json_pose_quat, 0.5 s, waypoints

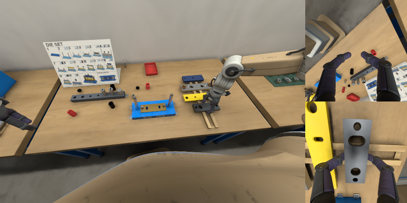R 333 -426 30, -1 -9 -100, -99 13 0, 49, tips 0 -33 146, 0 32 146. L 327 397 235, 0 0 -100, 71 71 0, 24, tips 0 20 146, 0 -20 147. Base. Head -13 56. Camera 88 -16 597, 54 -13 -83, -23 -97 0
{"right": {"position": [0.333, -0.426, 0.030], "rotation": [0.036, 0.658, -0.751, 0.030], "gripper": 0.049, "thumb": [0.000, -0.033, 0.146], "index": [0.000, 0.032, 0.146]}, "left": {"position": [0.327, 0.397, 0.235], "rotation": [0.000, 0.383, 0.924, 0.001], "gripper": 0.024, "thumb": [0.000, 0.020, 0.146], "index": [0.000, -0.020, 0.147]}, "base": [0.000, 0.000, 0.000], "head": [-0.229, 0.983]}

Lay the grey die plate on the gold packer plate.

{"right": {"position": [0.333, -0.428, 0.079], "rotation": [0.036, 0.659, -0.751, 0.028], "gripper": 0.034, "thumb": [0.000, 0.001, 0.132], "index": [0.000, -0.016, 0.123]}, "left": {"position": [0.328, 0.396, 0.236], "gripper": 0.025, "thumb": [0.000, 0.021, 0.146], "index": [0.000, -0.021, 0.147]}}
